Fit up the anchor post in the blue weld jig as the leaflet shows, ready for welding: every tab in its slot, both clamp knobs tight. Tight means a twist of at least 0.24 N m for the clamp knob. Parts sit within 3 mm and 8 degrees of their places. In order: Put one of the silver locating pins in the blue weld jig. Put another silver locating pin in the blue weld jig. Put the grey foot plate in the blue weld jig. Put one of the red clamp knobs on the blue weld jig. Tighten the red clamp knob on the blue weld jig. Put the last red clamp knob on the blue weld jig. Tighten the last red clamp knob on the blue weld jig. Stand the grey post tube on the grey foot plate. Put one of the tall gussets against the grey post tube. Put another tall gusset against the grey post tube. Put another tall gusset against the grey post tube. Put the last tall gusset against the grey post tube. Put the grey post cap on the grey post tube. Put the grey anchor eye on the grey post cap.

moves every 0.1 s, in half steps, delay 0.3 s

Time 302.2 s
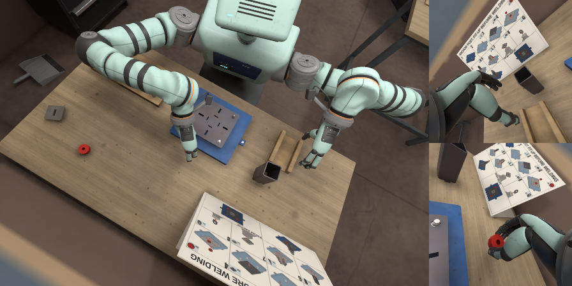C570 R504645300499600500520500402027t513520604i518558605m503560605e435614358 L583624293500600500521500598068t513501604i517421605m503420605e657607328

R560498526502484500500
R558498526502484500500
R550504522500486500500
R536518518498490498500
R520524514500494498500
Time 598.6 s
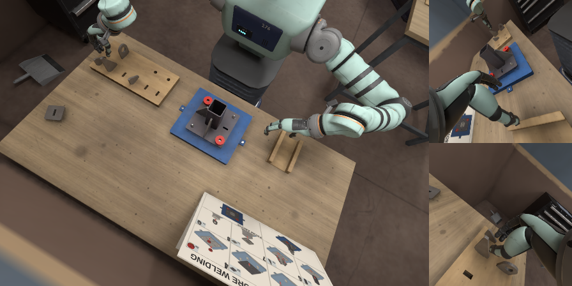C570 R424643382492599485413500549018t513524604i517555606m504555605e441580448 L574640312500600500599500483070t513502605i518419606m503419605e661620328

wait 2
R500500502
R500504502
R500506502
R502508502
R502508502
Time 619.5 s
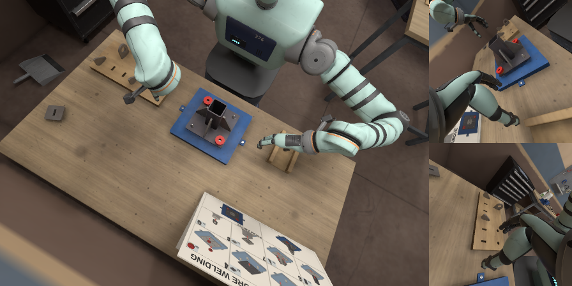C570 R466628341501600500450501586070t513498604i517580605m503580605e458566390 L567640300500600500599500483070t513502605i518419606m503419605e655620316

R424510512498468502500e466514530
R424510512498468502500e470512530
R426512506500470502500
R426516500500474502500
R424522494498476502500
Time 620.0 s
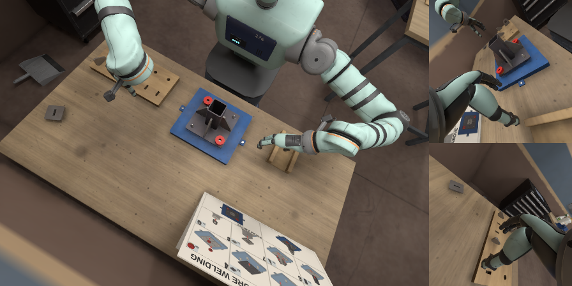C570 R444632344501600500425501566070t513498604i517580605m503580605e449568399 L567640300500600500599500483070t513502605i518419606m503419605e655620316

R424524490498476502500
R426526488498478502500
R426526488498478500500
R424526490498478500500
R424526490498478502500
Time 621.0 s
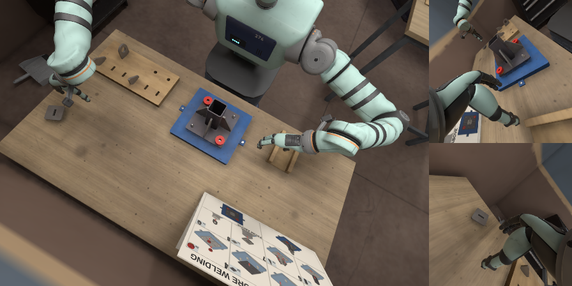C570 R405645338501600501404501529070t513498604i517580605m503580605e438582403 L567640300500600500599500483070t513502605i518419606m503419605e655620317

R436520486498480502500
R448516490498484502500
R466510494498488502500
R484504498
R496500500
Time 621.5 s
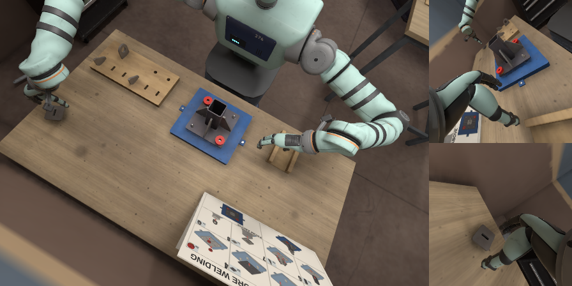C570 R386652334501600501401501510070t513498604i517580605m503580605e436591400 L567640300500600500599500483070t513502605i518419606m503419605e655620317

hold
hold
hold
hold
R502498502
hold
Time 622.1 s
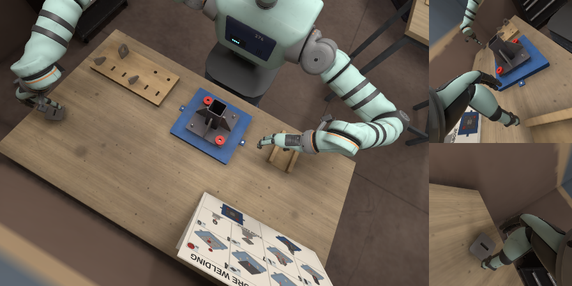C570 R382653333500600500400500506070t513498604i517580605m503580605e436593399 L567640300500600500599500483070t513502605i518419606m503419605e655620317

hold
R502496502
R502500502
R502504502
R502506504500498500500
R502508504
R500508502
R502508502
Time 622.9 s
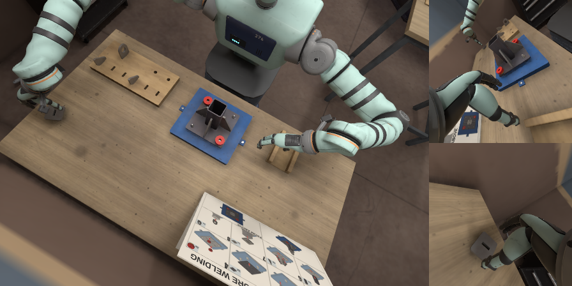C570 R383655333500600500400500506070t513498604i517580605m503580605e436593399 L567640300500600500599500483070t513502605i518419606m503419605e655620317

R502508502
R500508504
R500508504
R502508502
R502508502
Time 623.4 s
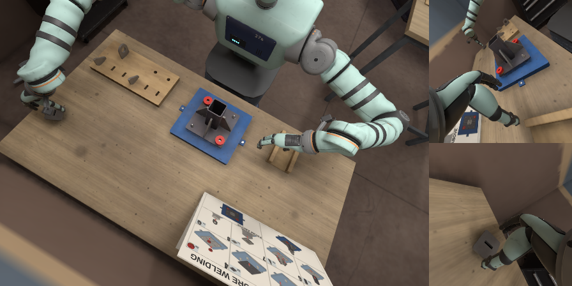C570 R383658333500600500400500505070t513498604i517580605m503580605e435595399 L567640300500600500599500483070t513502605i518419606m503419605e655620317

R502506502
R502506502
R502508502
R502508502
R502508502
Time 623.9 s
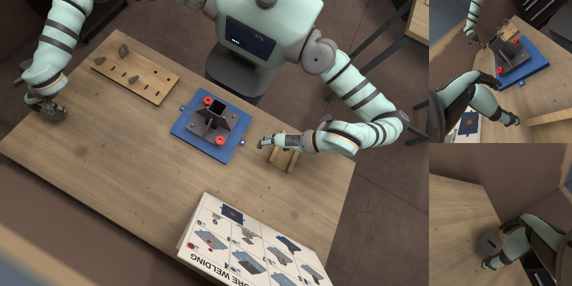C570 R383661333500600500400500505070t513498604i517580605m503580605e435596399 L567640300500600500599500483070t513502605i518419606m503419605e655620317

R502508502
R500508502
R500510502
R502508502
hold
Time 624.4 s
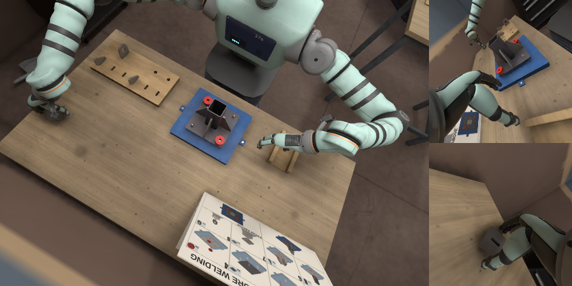C570 R383664332500600500400500505070t513498604i517580605m503580605e435598398 L567640300500600500599500483070t513502605i518419606m503419605e655620317

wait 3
R500496502t500504500i500497500m500497500
R500494502t500510500i500491500m500492500
Rt500512500i500488500m500488500
Rt500505500i500497500m500499500
Rt500512500i500493500m500497500
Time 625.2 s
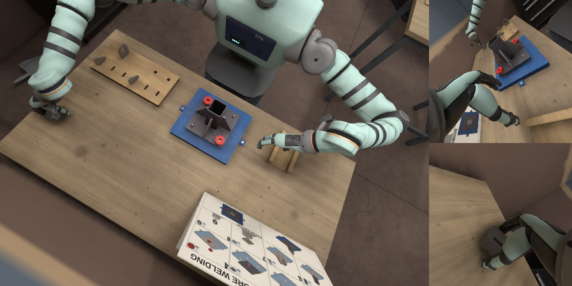C570 R383665332500600500400500505063t513502604i517577605m503577605e435599398 L567640300500600500599500483070t513502605i518419606m503419605e655620317

Rt501521498i500487499m500495499
Rt502527495i500483498m500491498
Ri500483498
Rt502528494i500480497m500489498
Rt502527494
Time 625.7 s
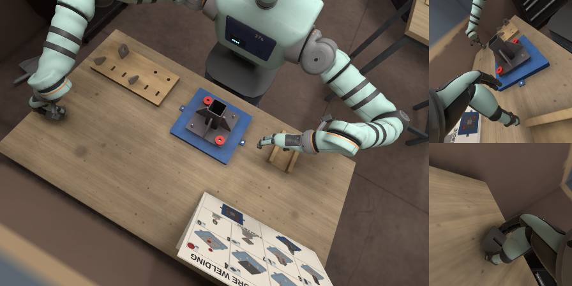C570 R383665332501600500400500505049t513510605i518571605m503572605e435599398 L567640300500600500599500483070t513502605i518419606m503419605e655620317

hold
Rt502525495i499482498m500491499
Rt501522496i499484498m500492499
Rt501520496i499486498
Rt501518497i500487499m500493499
R500486504t501517497m500494499
R500472504
R504456502
R510444502500498500500t501520497i499486498m500493499
R526446504500494500500t502522496i499485498
R544454504500488500500t502523496m500492499
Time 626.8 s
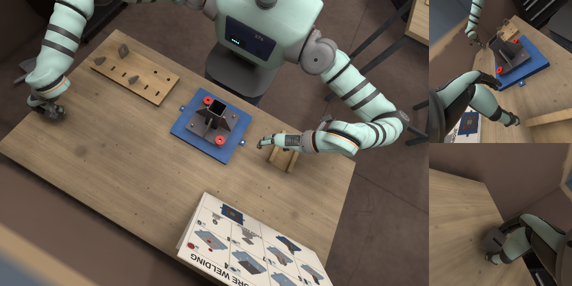C570 R382662332501600500400500505049t513509604i518571605m503571605e435596399 L567640300500600500599500483070t513502605i518419606m503419605e655619317

R560464504500484500500t502522496
R570470504500484500500m501493499
R572472502500484498500
R570472502500482498500t501521497
R570474502500482500500
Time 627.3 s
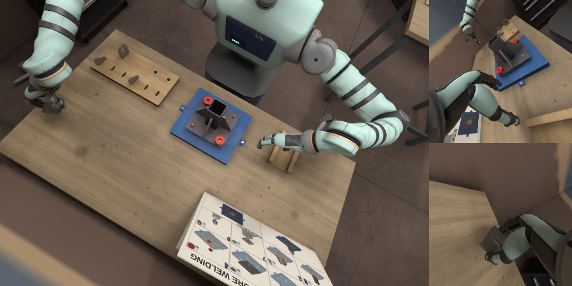C570 R393650333500600500400500496049t513509604i517570605m503571605e435586406 L567640300500600500599500483070t513502605i518419606m503419605e655620317

R570476504500484500500t501520497i500487499m500494499
R570476502502484498500t500519497
R572474500502482498500t500518497i500488499
R572474500500482498500
R570474502500484498500t501519497i500487498
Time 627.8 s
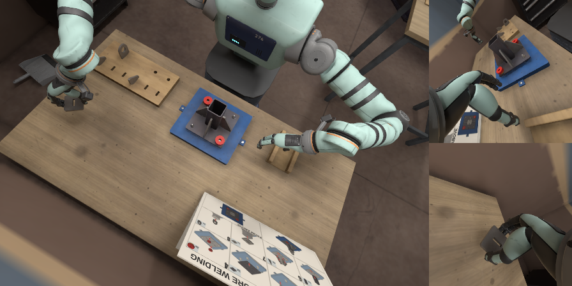C570 R412644333499600499402499480049t513509604i517570605m504571605e436580412 L567640300500600500599500483070t513502605i518419606m503419605e655620316

R570472502500484498500t501521497i499486499
R572470502500482500500
R572472502502482500500t502521497
R570474502502484498500i500485498m500493499
R570474502500484498500t502523496i500484498
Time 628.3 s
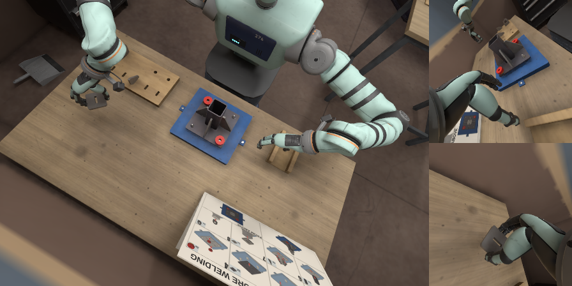C570 R432637333500600500407500464049t513509604i517570605m504571605e438575414 L567640300500600500599500483070t513502605i518419606m503419605e655620316

R568476502500482500500
R568474500500482500500
R568472500500482498500
R568472500500484498500i500485498
R570476502500484500500
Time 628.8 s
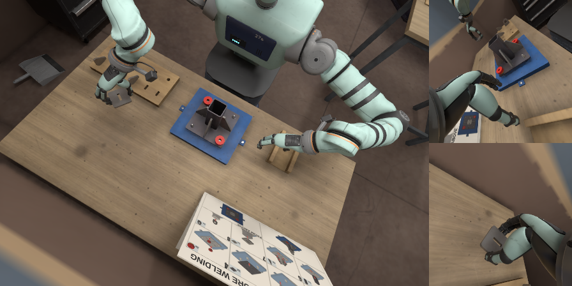C570 R451631333499600500414499449049t513509604i518570605m504571605e442570412 L567640300500600500599500483070t513502605i518419606m503419605e655620316

R572480504500482500500
R572484506500484498500t501522496i499486498
R572486504500484498500
R572488504500484500500t502521496
R572488504500484500500t502521497
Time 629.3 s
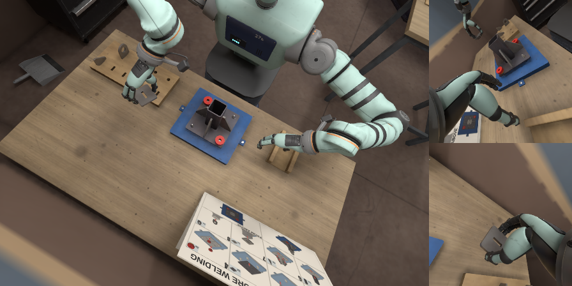C570 R471625332499600500424499435049t513509604i518570605m504571605e447565408 L567640300500600500599500483070t513502605i518419606m503419605e655620316

R572486502500484498500t501520497m500494499
R574488502500484498500i500487498
R574490502500484500500t501519498i500487499
R572490502500484500500t501518498i500488499
R570488502500484498500m500495500
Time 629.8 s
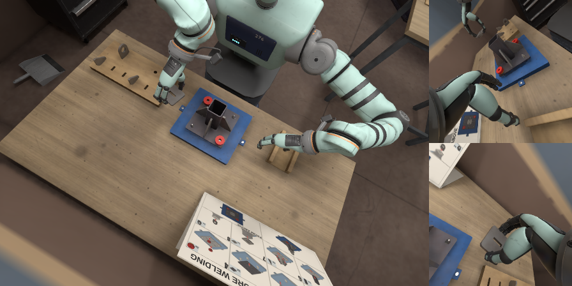C570 R491623333500600500434500425049t513509604i517570605m504571605e454561400 L567640300500600500599500483070t513502605i518419606m503419605e655620316

R568488500500484498500t501519497e536490474
R566494500500484498500t501522496i500485498m500493499e538492472
R560506494500488498500t501523496
R550518490t501524496i499484498m500492499
R534520490
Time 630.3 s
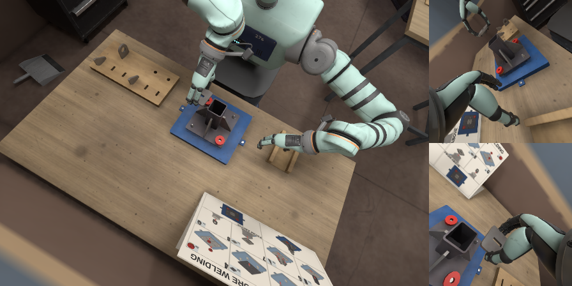C570 R511621332499600500447500415049t513509605i518570605m503571606e465558392 L567640300500600500599500483070t513502605i518419606m503419605e654620316

R518516494t502523496m500493499
R508506500
R502498502t502522496i500486498
hold
Rt501521497i500486499
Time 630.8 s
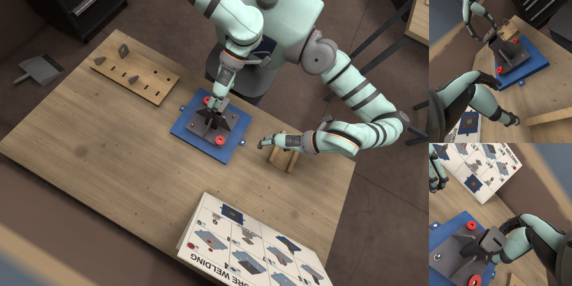C570 R522626329500600501450501413049t513509605i517570605m503571606e471559385 L567640300500600500599500483070t513502605i518419606m503419605e654620316

Rt501520497m500494499
Rt501519497i500487499
R496496504
hold
hold
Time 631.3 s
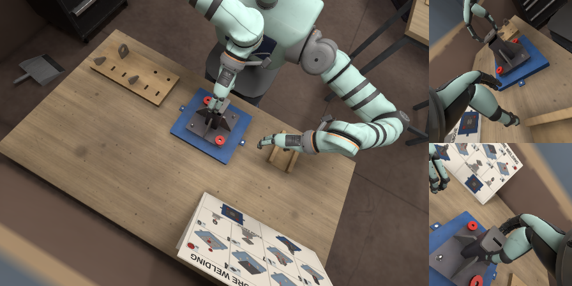C570 R522626329500600500450500413049t513509605i517570605m503571606e471559385 L567640300500600500599500483070t513502605i518419606m503419605e654620316

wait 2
R498498500500498502500
R498502496
R500502496502500502500
R500502500
hold
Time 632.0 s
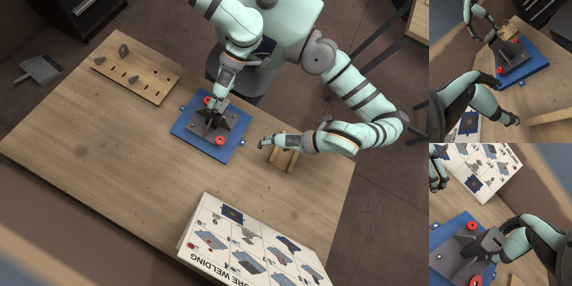C570 R521626329499600501451500413049t513509605i518570605m503571606e471560385 L567640300500600500599500483070t513502605i518419606m503419605e654620316

Rt500520497i500486499
hold
hold
R500498502
Rt501521496i499485498m501493499
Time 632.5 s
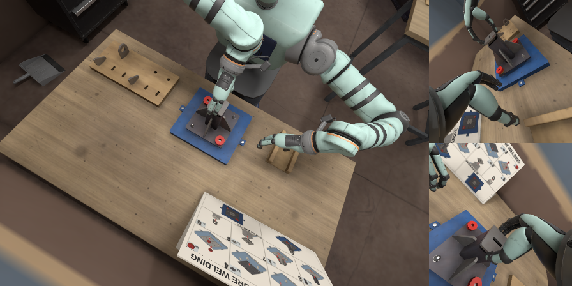C570 R521627328499600502450501413049t513510605i518571605m503571606e472560384 L567640300500600500599500483070t513502605i518419606m503419605e654620316

R500500504
R498502506
R498502504t502522496
R500500502m500493499
R500500504t502521497
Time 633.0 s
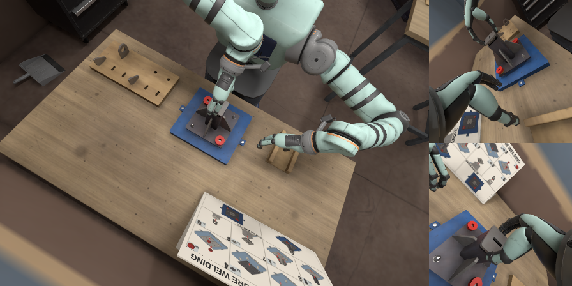C570 R521628328499600502450501413049t512509604i517570605m504571606e472560384 L567640300500600500599500483070t513502605i518419606m503419605e654620316

R500502504i500486498
R500502504t501520497
R500500504t501519497m500494499
R500500504i499487499
R500500504t501518497
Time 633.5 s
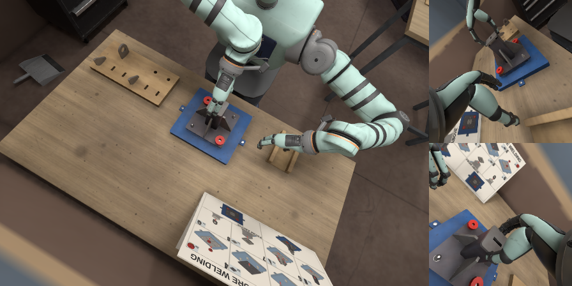C570 R521629328499600502450501413049t513510604i518570605m504571606e472561383 L567640300500600500599500483070t513502605i518419606m503419605e654620316

R498500504
R498500504t501519497i500486499
R498502504t501521496i500484498m500492499
Rt501522496
R498496502
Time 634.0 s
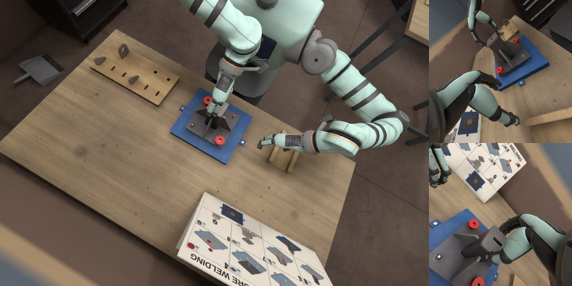C570 R521630328499600501450500413049t513510604i517571605m504571605e472561383 L567640300500600500599500483070t513502605i518419606m503419605e654620316

hold
hold
R500498504
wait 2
Rt501519497i500487499m500494499
Rt500508500i500495500m500497500
Rt500499500i500501500m500501500
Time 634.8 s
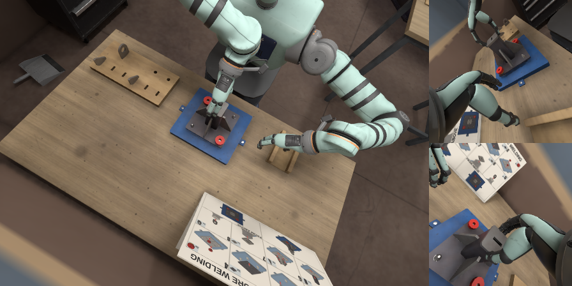C570 R521630328498600501450501413052t513508605i518572605m504572606e472561383 L567640300500600500599500483070t513502605i518419606m503419605e654620316

Rt500499500m500501500
Rt500498500i500501500m500502500
Rt500498500i500502500m500502500
Rt500495500i500504500m500504500
Rt500490500i500510500m500509500
Rt500490500i500508500
Rt499494500i500504500m500504500
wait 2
R500484502t500504500i500496500m500496500
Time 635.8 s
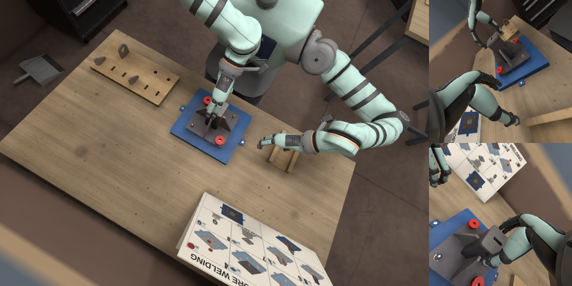C570 R521630329499600502450501413072t513498605i518582605m504582606e472561383 L567640300500600500599500483070t513502605i518419606m503419605e654620316

R498470504t500510500i500490500m500491500
R494458508t500511500i500488500m500489500
R486454512500504500500t500511500i500489500m500489500
R468470524498514500500t500511500i500488500m500488500
R448490536498524500500t500510500i500488500m500488500
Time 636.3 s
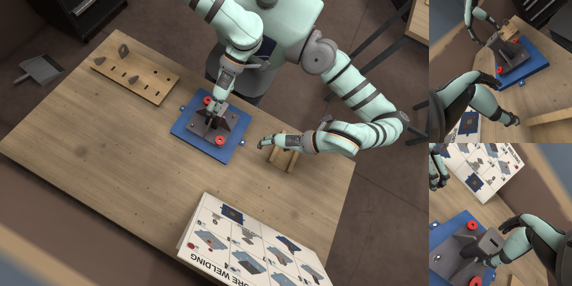C570 R521625329499600501451501413056t513505605i518573605m504574606e471559386 L567640300500600500599500483070t513502605i518419606m503419605e654620316

R436500544500530500500t500510500i500489500m500488500
R434504548500532498500t500509500i500494500m500494500
R434506548500532500500t500504500i500497500m500496500
R436508548500530500500
R436508548500530500500t500505499i500495499m500497499
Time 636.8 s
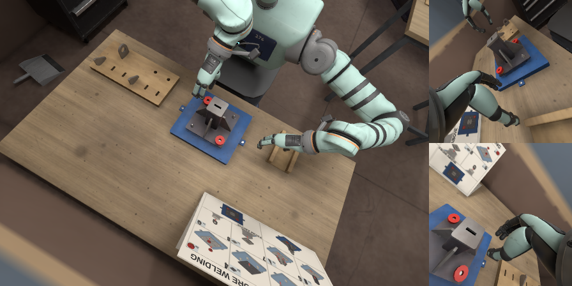C570 R507622338500600500433500426025t513519605i518557606m504557606e463556396 L567640300500600500599500483070t513502605i518419606m503419605e654620316

R434508550500532500500t500502500i500499500m500500499
R432508550500532500500
R434508548502530502500i500502500m500501500
R442510546504530502500
R448512546506530500500
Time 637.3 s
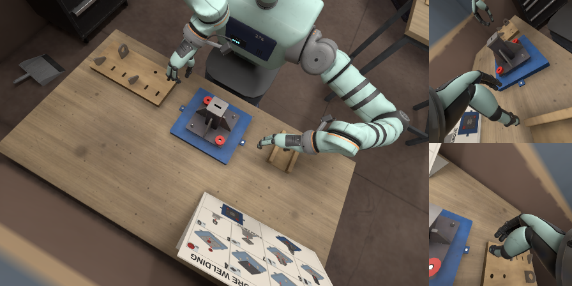C570 R489625351501600499414501448019t513523605i518554605m504556605e454558408 L567640300500600500599500483070t513502605i518419606m503419605e655620316

R448514546508532500500
R448514546508532502500
R448512546506530502500
R448512544506530502500
R448512544506532500500
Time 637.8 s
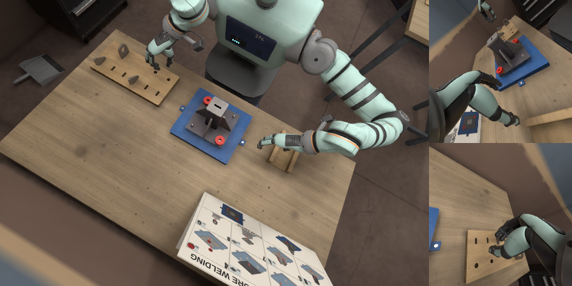C570 R474629363502600504403503475020t513523605i518555605m504556605e447561418 L567640300500600500599500483070t513502605i518419606m503419605e655620316

R448512544506532500500e476526530
R448512544506530502500e476528532
R446512546508530502500e478532534
R446512546508530502500e478534536
R448512544506532502500
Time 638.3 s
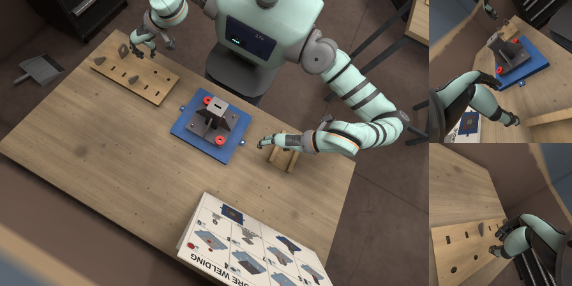C570 R460633375504600508400503504020t513523605i518555605m504556605e441568429 L567640300500600500599500483070t513502605i518419606m503419605e655620316

R448514546506532502500
R450514546506530500500
R450512544506530500500e488532534
R448514544506530502500
R454524540506522502500
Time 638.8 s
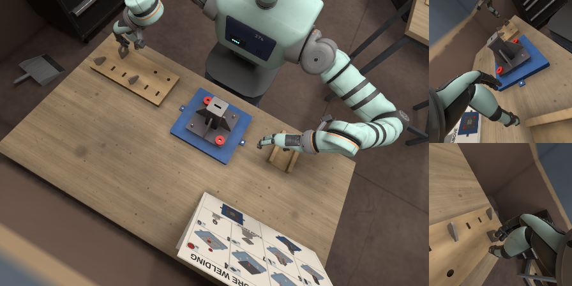C570 R444637388508599512407503536020t513523605i518555605m504556605e437576440 L567640300500600500599500483070t513502605i518419606m503419605e655620316

R462530534504514502500
R474528522
R486522514500502502500
R494512508
hold
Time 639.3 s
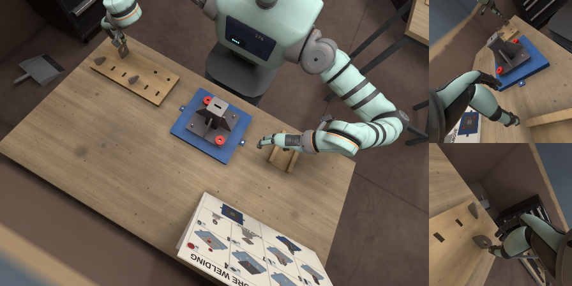C570 R434644396509599514413501549020t513523605i518555605m504556605e435584449 L567640300500600500599500483070t513502605i518419606m503419605e654620316

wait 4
R502496502
hold
hold
hold
R500500504
R500504504
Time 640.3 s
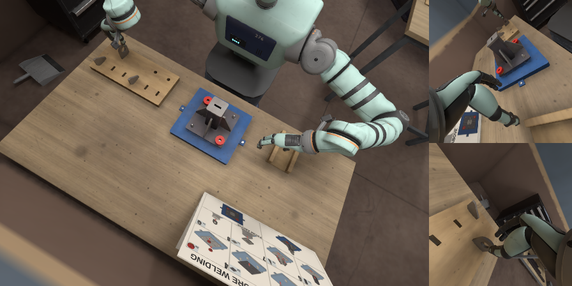C570 R434646396509599514413501549020t513523605i518555605m504556605e434585449 L567640300500600500599500483070t513502605i518419606m503419605e654620316

R500506504
R498508504
R498508504
R500508504
R502508504
R500506504500500500500
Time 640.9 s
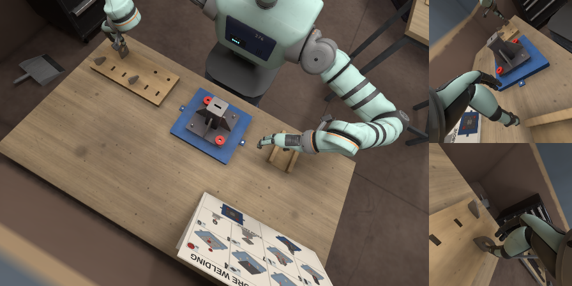C570 R433648397509599514413501549020t513523605i518555605m504556605e434586449 L567640300500600500599500483070t513502605i518419606m503419605e654620316

R500506504
R500508502
R500508502
R500508502
R502508504
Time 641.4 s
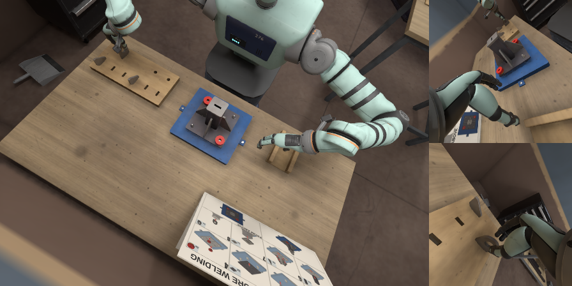C570 R433651397509599515413501549020t513523605i518555605m504556605e434586448 L567640300500600500599500483070t513502605i518419606m503419605e654620316

R502508502
R500508502
R500508502
R500506502500500500500
R500506502
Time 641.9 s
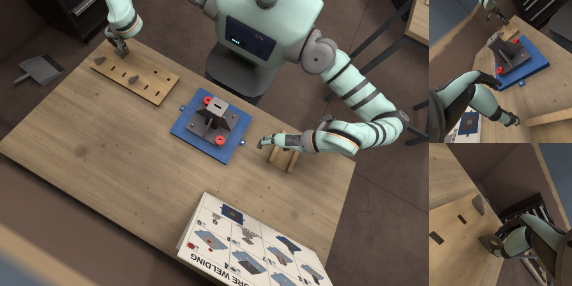C570 R433654397509599515413501549020t513523605i518555605m504556605e433586447 L567640300500600500599500483070t513502605i518419606m503419605e654620316

R500508502
R502508502
R502508502
R500510502
R500510502
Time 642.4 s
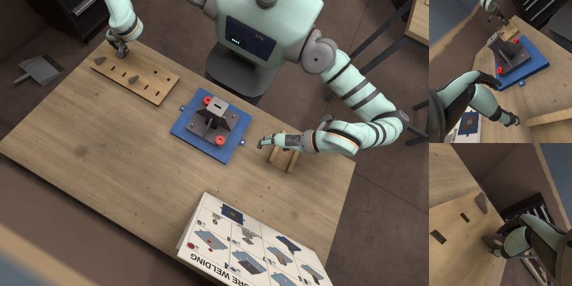C570 R433657397509598515413500549020t513523605i518555605m504556605e433587446 L567640300500600500599500483070t513502605i518419606m503419605e654620316

R502506502
hold
hold
R500496502
hold
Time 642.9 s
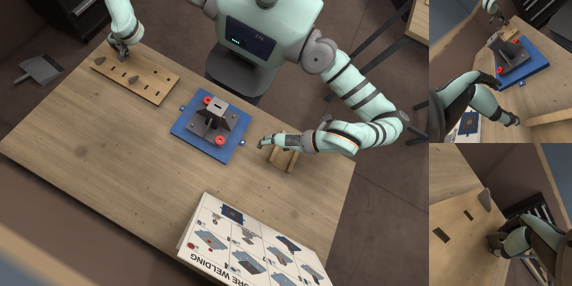C570 R433660397509598515413500550020t513523605i518555605m504556605e433587445 L567640300500600500599500483070t513502605i518419606m503419605e654620316

Rt500506499i500496500m500495500
hold
Rt500506500i500496500m500495500
Rt500504500i500495500m500495500
Rt500503500m500495500
Rt500504500i500495500m500495500
Rt500504500i500495500m500495500
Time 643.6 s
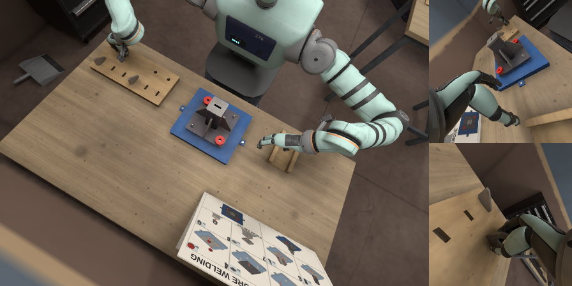C570 R433660397509598515413501549010t513529604i518551605m504551605e433587445 L567640300500600500599500483070t513502605i518419606m503419605e654620316

Rt500499500i500495500m499500500
Rt500504499i500497499m500498499
Rt501514494i499492496m500496497
Rt503523490i499488494m501493496
Rt503525489i499486493m501492496
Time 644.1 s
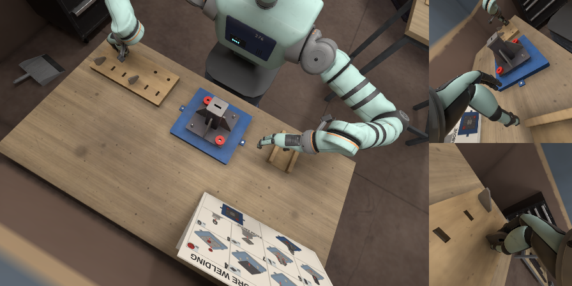C570 R433660397509598515413501549004t513530605i518546606m503547606e433587445 L567640300500600500599500483070t513502605i518419606m503419605e654620316

Rt503523489
hold
hold
R502496500500500500500
hold
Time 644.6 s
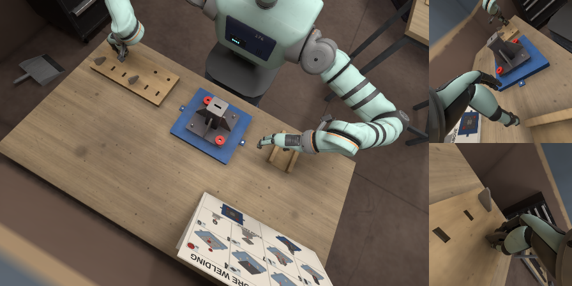C570 R433660397509598515413500550000t514532604i524544605m505546605e433587445 L567640300500600500599500483070t513502605i518419606m503419605e654620316

R500490500
R500480500
R502468500
R506454500t504524489i493486493
R514452492500494500500
